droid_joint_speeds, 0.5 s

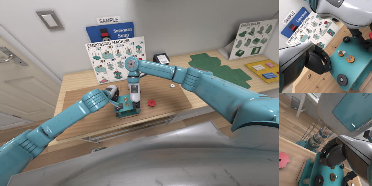R joints 61 17 -72 83 97 -101 -99, 344 -59 135, -5 1 -100, -96 26 5, 22, tips 15 27 125, 24 64 125, 6 64 126. L joints 39 28 -65 122 11 -86 57, 410 54 134, 5 -2 -100, -96 26 -6, 19, tips 15 -30 124, 24 -64 126, 6 -64 124. Torso joints 381. Base. Camera 112 -17 623, 52 -13 -85, -24 -97 0

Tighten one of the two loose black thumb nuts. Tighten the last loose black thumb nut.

[-0.44, 0.60, 0.34, 0.81, -0.41, 1.00, 1.60, 0.97, 0.005, 0.052, -0.018, -0.004, -0.017, -0.006, -0.003, -0.025, -0.010, 0.52, 0.37, -0.23, -0.42, 1.75, 1.11, -2.13, 0.98, 0.002, -0.017, -0.006, -0.002, 0.009, -0.003, 0.000, 0.007, -0.002, 0.000, 0.000, 0.000, 0.000]
